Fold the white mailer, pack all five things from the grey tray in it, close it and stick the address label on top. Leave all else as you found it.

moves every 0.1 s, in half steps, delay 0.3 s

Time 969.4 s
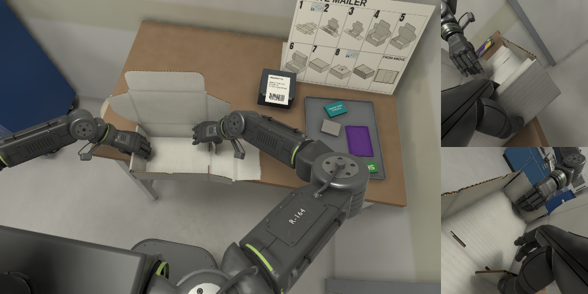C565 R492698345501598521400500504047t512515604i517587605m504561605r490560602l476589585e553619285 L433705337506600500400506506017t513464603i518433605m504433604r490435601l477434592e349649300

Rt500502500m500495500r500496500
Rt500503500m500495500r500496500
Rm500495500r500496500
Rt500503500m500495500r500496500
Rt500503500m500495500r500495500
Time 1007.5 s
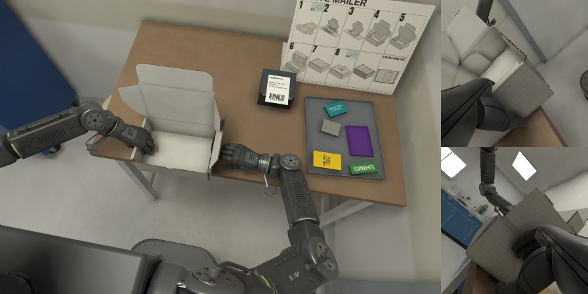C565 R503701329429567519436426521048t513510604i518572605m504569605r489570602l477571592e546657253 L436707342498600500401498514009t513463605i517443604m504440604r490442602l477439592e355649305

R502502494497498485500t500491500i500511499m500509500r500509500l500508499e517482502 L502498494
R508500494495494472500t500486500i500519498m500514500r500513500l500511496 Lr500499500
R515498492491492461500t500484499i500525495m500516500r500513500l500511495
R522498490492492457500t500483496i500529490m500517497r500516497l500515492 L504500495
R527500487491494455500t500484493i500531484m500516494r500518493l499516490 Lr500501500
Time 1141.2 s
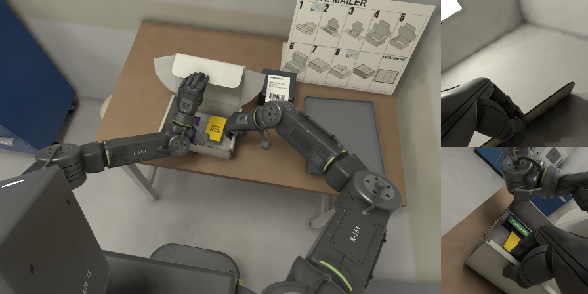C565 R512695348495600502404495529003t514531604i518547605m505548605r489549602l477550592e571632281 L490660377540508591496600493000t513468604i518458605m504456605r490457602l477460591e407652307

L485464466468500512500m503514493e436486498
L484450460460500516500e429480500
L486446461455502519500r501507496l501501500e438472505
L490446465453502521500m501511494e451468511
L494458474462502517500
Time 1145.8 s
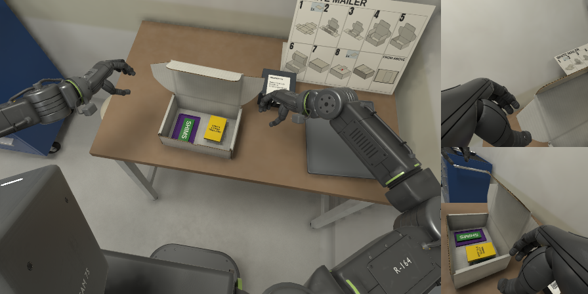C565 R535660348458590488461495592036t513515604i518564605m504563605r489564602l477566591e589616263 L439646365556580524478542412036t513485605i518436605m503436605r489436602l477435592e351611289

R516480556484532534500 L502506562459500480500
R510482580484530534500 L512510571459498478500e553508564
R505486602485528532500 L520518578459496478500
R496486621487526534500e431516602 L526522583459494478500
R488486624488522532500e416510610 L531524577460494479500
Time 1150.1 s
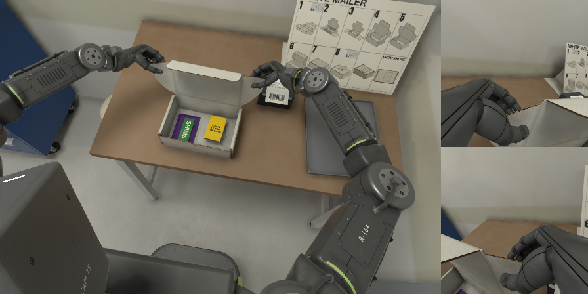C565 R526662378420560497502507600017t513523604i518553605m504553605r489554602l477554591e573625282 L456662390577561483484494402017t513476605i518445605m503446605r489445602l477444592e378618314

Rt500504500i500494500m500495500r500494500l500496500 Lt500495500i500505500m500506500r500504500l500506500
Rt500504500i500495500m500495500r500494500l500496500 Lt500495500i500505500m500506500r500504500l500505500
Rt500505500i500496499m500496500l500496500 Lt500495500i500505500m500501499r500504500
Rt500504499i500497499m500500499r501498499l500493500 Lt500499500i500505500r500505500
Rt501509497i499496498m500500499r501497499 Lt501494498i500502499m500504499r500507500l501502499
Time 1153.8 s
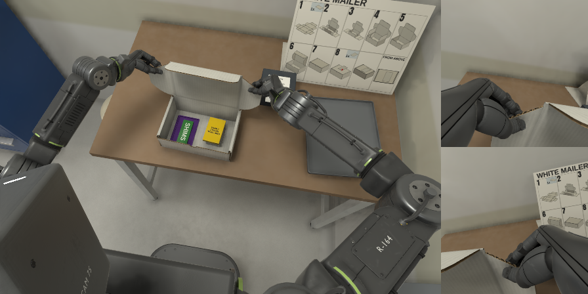C565 R524662371433564537555508583000t513530604i518541605m503542604r490541602l476542591e583621273 L456662387577564507514493401000t512468605i518456605m504456605r489456602l477456592e387654298

R471498475503548508500e472536521 L514500462497456492500
R464500474506546511500 L520502459498456487500
R457504476508546512500 L525504458500456484500
R449508480510544513500e447542537 L532506456504454483500i499505498m500505497r501503498l499500500e565546455
R446510483512542513500r500498499e448496561 L538508459504456483500
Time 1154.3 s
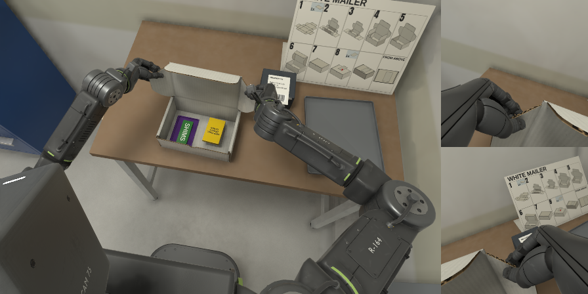C565 R521662367447562558579511560000t513531604i518542605m504542604r489542602l477542592e578628275 L457662382573562528542491410000t513467604i518455605m504456605r489457602l478456592e393662291

R458508490511532509500e460472558 L533508468505470485500
Rt498513495e476468543 L524506481502484491500t499488495i500507498m500508497r500499500
R485504503 L516506493
Lt497489496
Li500510497m501511496r500499501
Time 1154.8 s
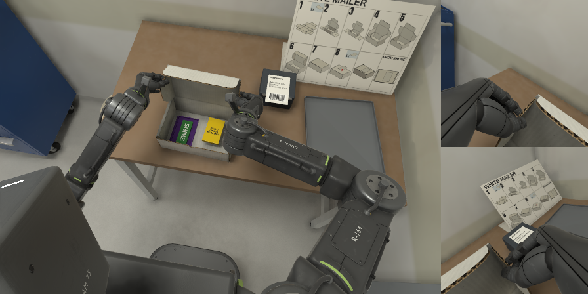C565 R514662364462553576592514536002t515530605i519545606m504544605r489539601l477542591e571628283 L461662376567553551566488426003t516467604i517450606m503451606r490459600l477457592e404670283

hold
hold
Rt496513496m500493497 Lt496489496
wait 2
Lt495489496m500512495
hold
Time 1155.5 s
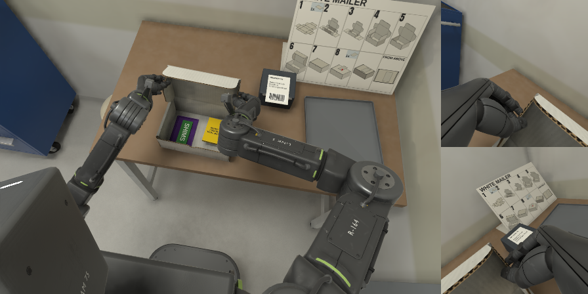C565 R514662364464552577593514534003t515529605i519545606m504544605r489539601l477542591e570627284 L461662376566553553568488428004t516467605i518450607m504451607r490457602l477457592e405670283

Rt495514495
Lt494489496
hold
hold
R490504502499482502500e509508487
R492504503499472502500e521510473
R493504502499472502500e519510474
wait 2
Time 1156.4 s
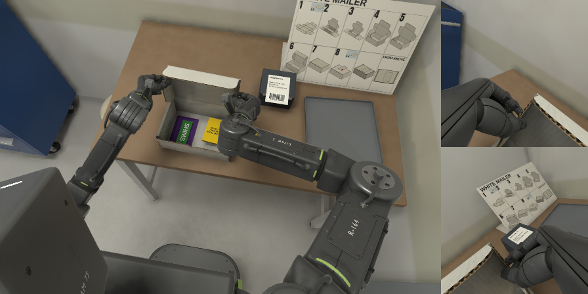C565 R514662364462552576592514537003t515528605i519545606m504544605r489539601l477542591e572628282 L461662376566553553568488428004t515467605i518450607m502452607r490457602l477457592e405670283

hold
hold
R486504504e493522496
Re486554483
Re476582469
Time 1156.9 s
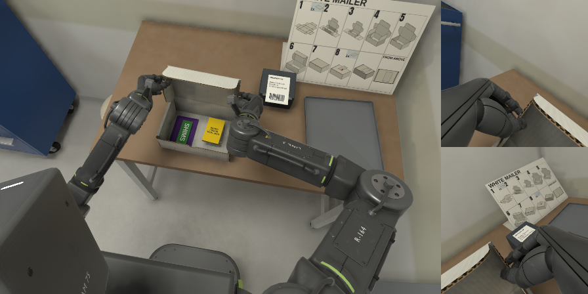C565 R515662364455553572589514544004t515528605i519545606m504544605r489539601l477542591e574628280 L462662376566553553568488428004t515468605i518450607m502452607r490457602l477457592e405670283

R486504504t499517494i498488495m500496498e466600460
Re454606455 Lt494489495m502512494
Re443608453
Re431606451
R493506502e418602451
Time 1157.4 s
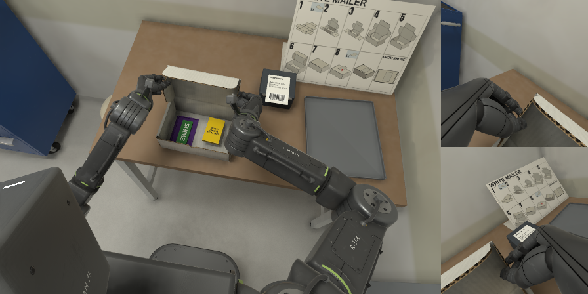C565 R514662364455553572588514545005t516529605i517548607m503546605r489539601l477542591e570643274 L462662376566553553568488428004t515467605i518449607m502452607r490457602l477457592e405670283

Re406598453
Re393590456
Re408568466
R494508500
hold
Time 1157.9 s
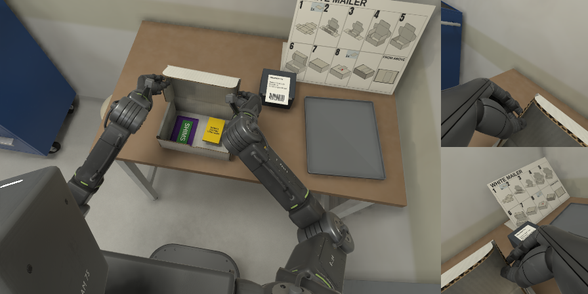C565 R513662364455553572588514545005t516530605i517549607m503547606r489539601l477542591e554663265 L461662376566553553568487428004t515467604i518450607m503452607r490457602l477457592e405670283

hold
hold
R486516480503508500500 L504512477504506498500
R476528458508518499500e445536453 L497522455510506498500
R471544436518518494500e438548418 L491538434521508497500
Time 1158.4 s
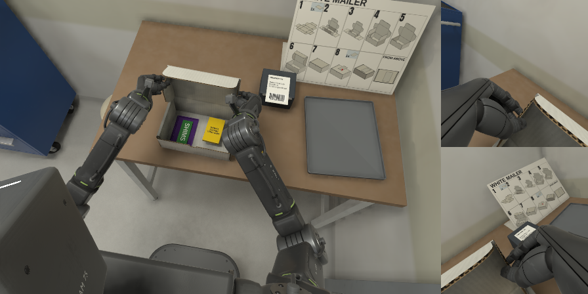C565 R514662364455552572588513545005t516530605i517549607m503547606r489539601l477542591e547667262 L461662376566553553568487428004t515467604i518450607m503452607r490457602l477457592e405670283

R473554430526510491500 L489550427531510495500
R478562434531500485500 L491558431538510496500t497490497m501513494
R484564442533494483500 L494562442539510497500
R489566454534492482500t502514495m500494498 L498562453540510500500t500490497
R490566462533490481500 L499562462538512501500
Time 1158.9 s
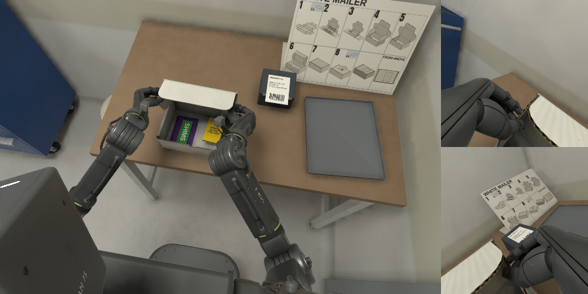C565 R510668353465543584593502537004t514530604i517548607m504546606r489539601l477542591e540675247 L458668365569543559566498425004t511467604i519451606m504452607r490457602l477457592e398674267

R490562468523490483500 L499558467530512505500t501488496
R491554474513490485500 L499552473519510506500
R494544482 L501542480510508506500t501486496m499511495e517504465
R496534489501494493500 L503532484
L505522491503506503500t502486495
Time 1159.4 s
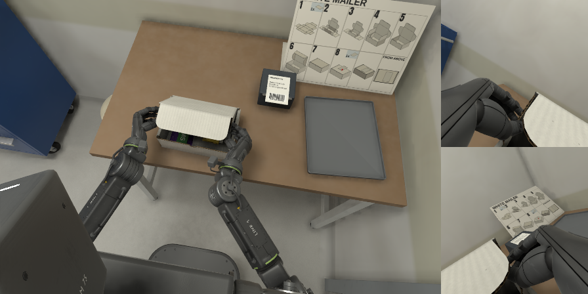C565 R509678345465528589590482540003t515530605i517549607m503544605r489539601l477542591e540676232 L456679358571528564562519424006t511470605i519450606m505453607r490457602l477457592e402677248

L505514494
R498510499
Rm500498499 Li498511496
hold
hold
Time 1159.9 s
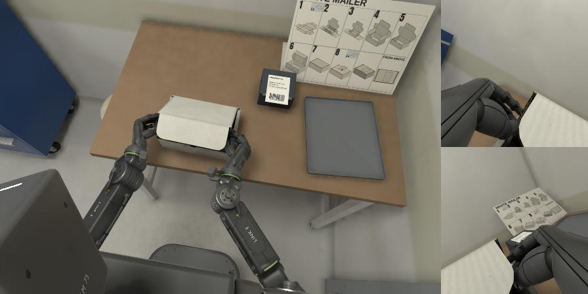C565 R508682343464528589588479542003t515530605i517549607m503543605r489539601l477542591e541676230 L456682356572527564560522423005t512469605i519449607m502454606r490457602l477457592e405678244

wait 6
Rt501515495
hold
hold
Rt501507498i500492498m500499500 Lt501493498i500506498m501505498
Rt500499500i500499500m500499500 Lt499500500i500501500m500501500
Ri500501500m500501500r500501500l500501500 Lt500501500i500499500m500499500r500499500l500499500
R502504501t499498500i500502500m500502500r500502500l500502500 Lt500501500i500498500m500498500r500498500l500498500
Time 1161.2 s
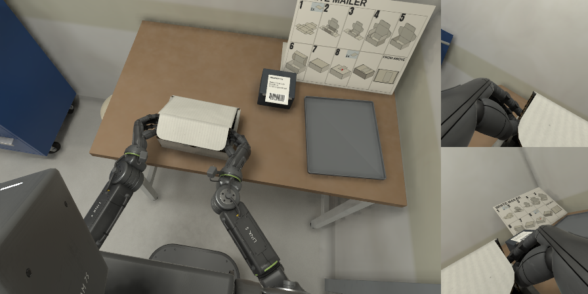C565 R508682343464528589588479542003t516530605i517549607m503543605r489539601l477542591e541676230 L456683356572527564560522423005t512470605i517450606m502454606r490457602l477457592e405678244

Rt499498500i500502500m500503500r500503500l500503500 Lt500502500i500498500m500497500r500497500l500497500
Rt499497500i500506500m500504500r500504500l500504500 Lt500503500i500498500m500497500r500496500l500496500
Rt498492499i499509498m500511500r500512501l500511500 Lt500507499i500494498m500490499r500492500l500490500
Rt498488500i500514497m500515500r500516501l499517500 Lt500511499i500489498m500483499r500488500l499487500
Rt498490500i500514495m500513500r500517501l499513501 Li500489498m501487499r500486501l500485500
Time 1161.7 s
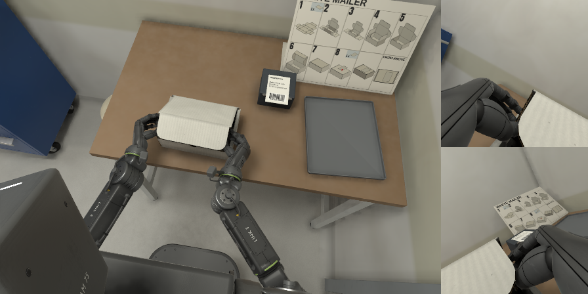C565 R508682343463528589588479543009t516527605i517551608m503546605r490542601l478545591e541676231 L456683356573527563559522422012t512473605i518445607m502451606r490454602l477453592e404678244

Rt498495500i501512496m500508500r500511500l500510500 Li500496500m501495500r500490501
Ri501501500l500505500 Li500501500r500494500
Ri501495502 Ll500498500
R505492488i500494502r500501500 L492492491499500502500t501501500i500502500
R512476468497498500500l500501500e527490478 L477480475497502500500
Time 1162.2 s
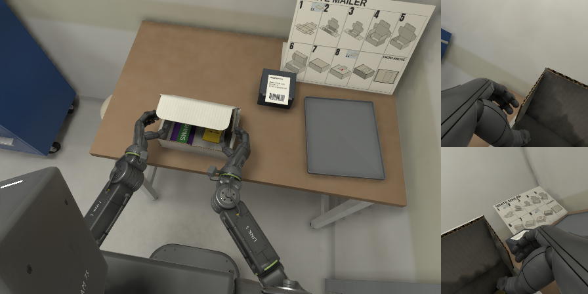C565 R508683344464529589588479543037t513516605i517569603m503562605r489562602l477563592e541676230 L457683356573528563559522422034t512483604i518436605m503437605r490438602l477436592e404678244

R519460450496496502500e544482464 L462466462494502500500
R524452441495494503500e556476459 L453458457493504499500
R536450449489488504500 L444452467490508502500
R550450464482482503500 L435446486484514507500
R556452477474474499500 L435446505477522512500
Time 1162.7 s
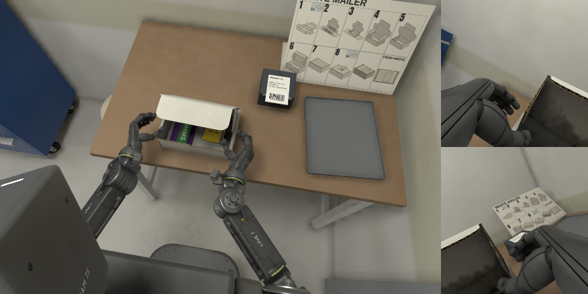C565 R511678337462530587587481545035t513515605i517563605m503563605r489563602l477565592e547674226 L452679351573530561558520421034t513484604i518438605m503437605r490437602l477435592e394675243

R552456489470468495500 L444450516474528518500
R545460497467466493500 L455458519473532522500
R538464501465466491500 L463464518474534525500
R536470504465466491500 L469472518472534526500
R532476506464466490500 L473476519472534526500
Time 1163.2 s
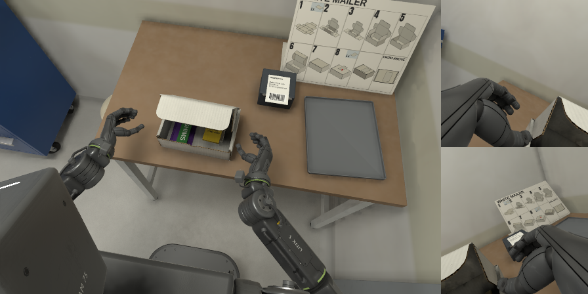C565 R520669332448545573578490562034t513516605i517563605m503563605r489563602l477565592e570660226 L440669350578544545544512411034t513484604i518438605m503437605r490437602l477435592e363656257

R529480509464468490500 L475478523472534526500
R526482512464468490500 L476482524474534525500
R525484514465468488500 L479484527474534525500
R527486515465466488500 L484488528475534526500
R521488513472472492500 L490488521479528521500
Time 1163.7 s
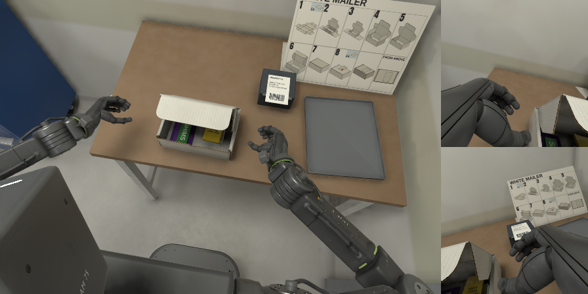C565 R526665333438564545561503579034t513516605i517563605m503563605r489563602l477565592e587640236 L434665354575564515521499402034t513484604i518438605m503437605r490437602l477435592e350630276

R515492507483482496500 L497492510487520512500
hold
hold
hold
hold
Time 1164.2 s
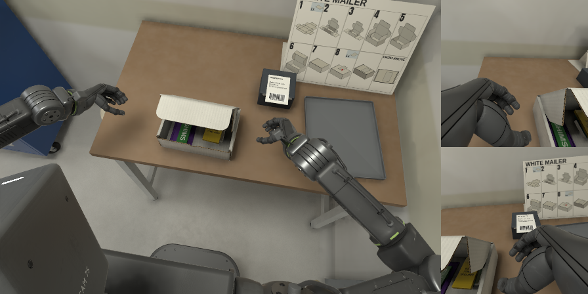C565 R530663336436574523547514587034t513516605i517563605m503563605r489563602l477565592e591631242 L432664358567574493504487401034t513484604i518438605m503437605r490437602l477435592e351623283

hold
hold
hold
R501500498
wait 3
R510504516500486494500t500495500i500505500m501506500r500506500l500506500 L505480497503508505500t500506500i500494500m501494499r500494500l500495500
R520508535499472489500t500489500i500511500m501511500r500511500l500511499 L511462496508514509500t500511500i500489500m501489499r500489500l500491500
R525512553499460486500t500485500i500516500m500515500r500515500l500514498 L515448495510520513500m500491500
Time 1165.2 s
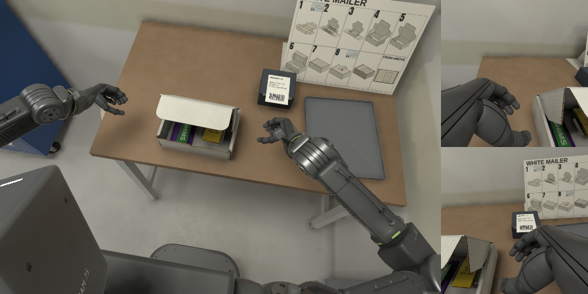C565 R530664335436574522547514587034t513516605i517563605m503563605r489563602l477565592e591631243 L432664357567574493504487401034t513484604i518438605m503437605r490437602l477435592e351624283

R526512559500456484500t500483500i500517500m500517500r500516500l500513496 L519446493511522515500
R523516559502454483500t500484498i500513499m500516499r500514500l500512495 L523448491510524516500
R520518557504454483500i500508498m500511499 L526452491511524518500m500499500l500499500
R517520551506456481500i500505499m500505500r500506500 L529456491511524518500
R515522550506456481500 L532462490513524519500l500499500
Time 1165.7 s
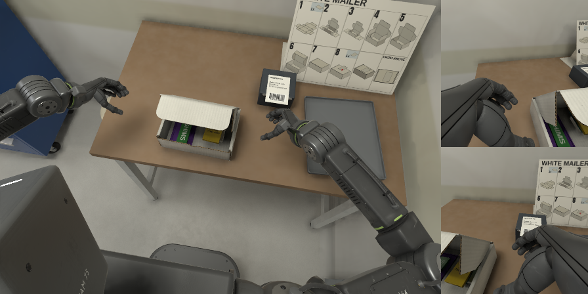C565 R534666344439579508528512595073t513497605i518583606m503582606r489582603l477582589e589631251 L434657357560579490494492401055t513495604i518427605m503427605r490426602l477426592e352622286

R513522546508456481500t500499500e472504560 L536468492513524519500
R512522544508456481500 L538476490513524519500
R512522542510456482500 L540484490511524520500
R509524539510456482500 L543492490511524520500
R503524537513456482500 L546498495513522522500
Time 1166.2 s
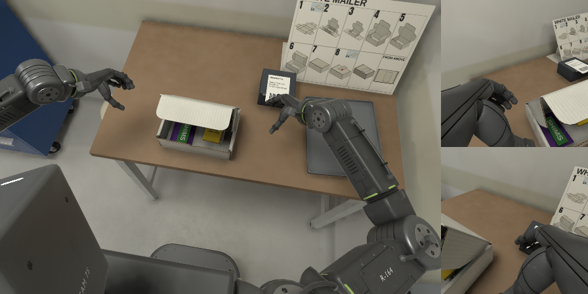C565 R538671354449586492497507600080t512489603i518590604m503590605r489590603l477587586e583633264 L440649355547587488477498403056t513495604i518427605m503426605r490426602l477425592e356622292

R496522536514458483500 L549504505515522523500
R491520535516458482500 L549508513515522523500
R488520535517458483500 L550512519513522525500
R484520534518458482500 L553512522513520525500
R478520534518458482500 L556512524513520525500
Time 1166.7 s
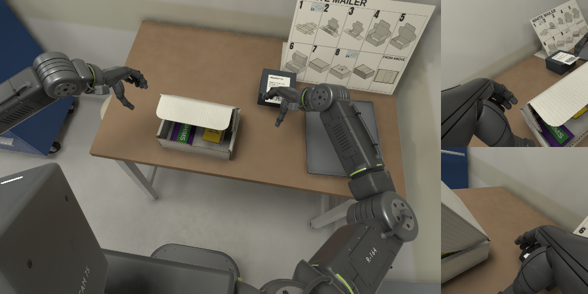C565 R539676363464592486466501594080t513489603i518589604m503590605r489590603l477587586e575635275 L449649355531595489461502408056t513495604i518427605m503426605r490426602l477425592e364625301

R476522534518460482500 L563516525515520523500
R471526533518460482500 L573522523515520523500e576498550
R461536530519462484500 L588530517515518523500e586488553
R447548528519464484500 L604538508513516522500e596490551
R426562521512476489500 L615538486e600498544
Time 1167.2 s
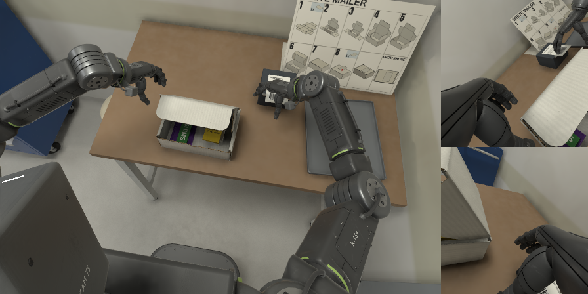C565 R536681370479597489440496580080t513489603i518589604m503590605r489590603l477587586e565635285 L460652361512599495448502415056t513495604i518427605m503426605r490426602l477425592e378626311

R411568511 L615532464506506508500e593494535
R408558490503496497500 L587528451e563494522
R420542471 L551526449
R445522469 L523520461
hold
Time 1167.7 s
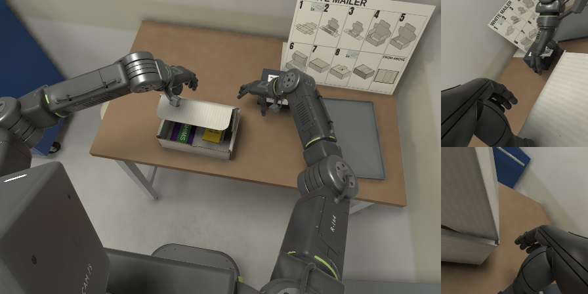C565 R523693376489599494425495566080t513489603i518589604m503590605r489590603l477587586e552638291 L481659360500600500440500420056t512495604i518427605m503426605r490426602l477425592e396624320

R489502491
hold
L498500499t501499501
hold
hold
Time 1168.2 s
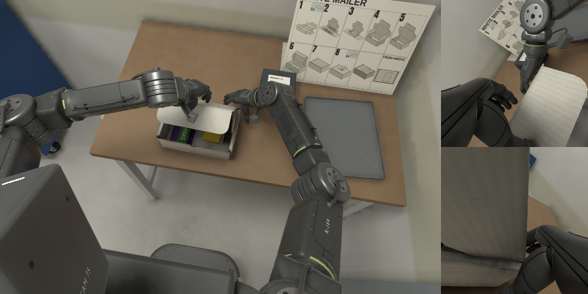C565 R515697372489599495425495566080t513489603i517590604m503590605r489590603l477587586e553642289 L486662355500600501440501420057t512496604i518427605m503426605r490426602l477425592e398625320

Ri501499500 Lt501498500
R500496497 L498500499
hold
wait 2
Lt500499500
hold
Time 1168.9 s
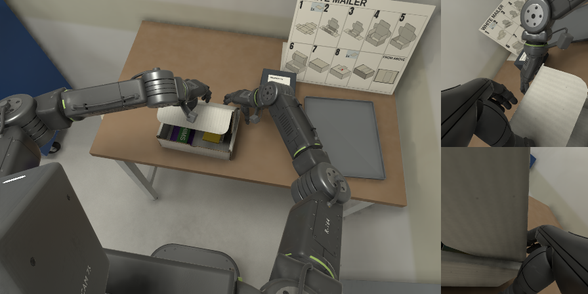C565 R515697372489599495425495566080t513489603i518589604m503590605r489590603l477587586e553642289 L486662355500600501440501420056t513495605i518427605m503426605r490426602l477425592e398625320

R498498496
Ri500499500
Ri500498501 Lt499498500
Ri500497501
Ri500496501
Ri501495501
Ri501495501
Ri501495502
Ri500494502
Ri500495501
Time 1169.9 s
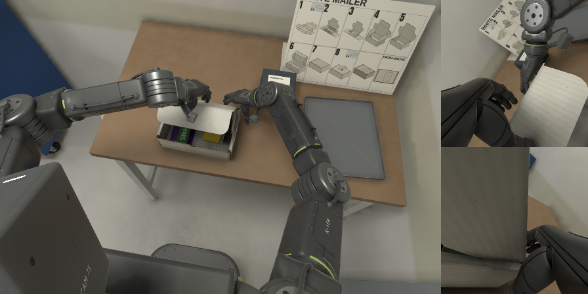C565 R515697372489599495425495566080t513489603i518584605m503590605r489590603l477587586e553642289 L485662355500600501440501420056t513495605i518427605m503426605r490426602l477425592e398625320

Ri500497500
hold
Lt500499499
R500498497i500499501
hold
Ri501500500
Ri500501499
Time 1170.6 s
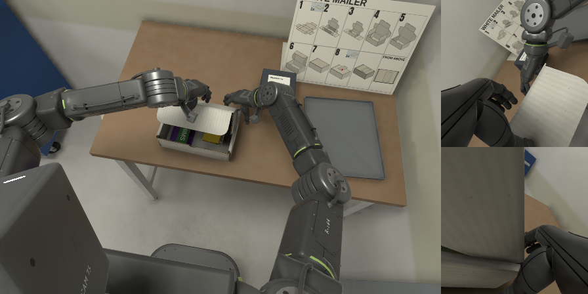C565 R515697372489599495425495566080t513489603i517580606m503590605r489590603l477587586e553642289 L486662355500600501440501420055t513495604i518427605m503426605r490426602l477425592e397625320

Ri500502499 Lt500499501
hold
Ri500505499
Ri500507499
Ri500506499
Ri500503499
